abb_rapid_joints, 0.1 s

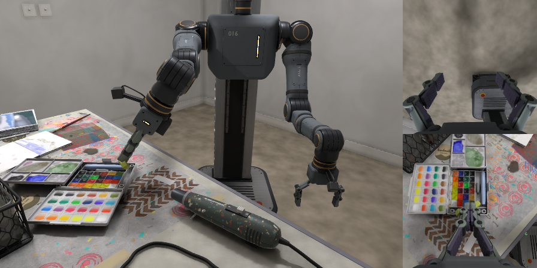R joints 73 -2 29 -35 -100 86, 690 -327 810, 1 -56 -83, -100 1 -2, 0. L joints 21 0 78 0 -99 0, 532 217 551, 0 0 -100, 0 -100 0, 106. Torso joints 500. Camera 1293 -126 1140, -91 -3 -41, -3 100 0
T_ROB_R: MoveAbsJ [72.9,-1.7,29.1,-35.3,-100.1,85.9], vmax, fine, tool0;
T_ROB_R: g_MoveTo 0.0;
T_ROB_L: MoveAbsJ [21.4,0.0,78.2,-0.1,-99.5,0.0], vmax, fine, tool0;
T_ROB_L: g_MoveTo 106.0;
Set_torso [500.4];

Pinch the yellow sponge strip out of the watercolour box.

! wait
